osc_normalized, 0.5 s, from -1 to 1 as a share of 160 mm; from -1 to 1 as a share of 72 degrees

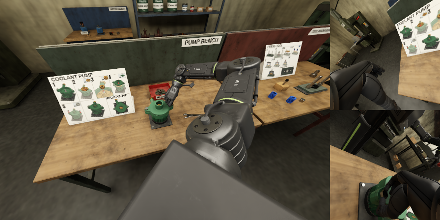R 340 -482 120, 17 9 -98, -13 99 7, 9, tips 14 22 91, 15 51 92, 5 36 62, -8 34 56, -18 33 50. L 559 102 305, 0 0 -100, -100 0 0, 81, tips 13 10 103, 18 -89 104, 3 -90 105, -11 -90 102, -24 -88 86. Base. Head -56 48. Camera 98 -67 598, 38 -56 -74, -83 -56 0

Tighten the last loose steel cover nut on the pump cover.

[0.000, 0.000, 0.000, 0.000, 0.000, 0.000, 1.00, 0.003, 0.042, -0.013, 0.001, -0.014, -0.016, 0.002, 0.002, -0.028, 0.000, 0.000, -0.020, 0.005, -0.004, -0.008, 0.001, 0.001, 0.000, 0.000, 0.000, 0.000, -1.00, 0.000, 0.000, 0.000, 0.000, 0.000, 0.000, 0.000, 0.000, 0.000, 0.000, 0.000, 0.000, 0.000, 0.000, 0.000, 0.000, 0.000, 0.000, 0.000, 0.000]
